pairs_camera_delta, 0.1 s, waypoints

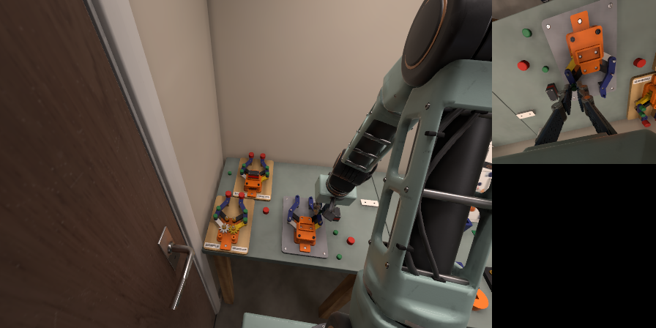R 246 150 776, 3 51 86, -99 -11 9, 13. Base. Camera 1537, 0 -69 -73

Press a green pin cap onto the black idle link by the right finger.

position x=+0 y=+3 z=+3 grip=-5 | base forward=+0 left=+0 turn_left=+0.0
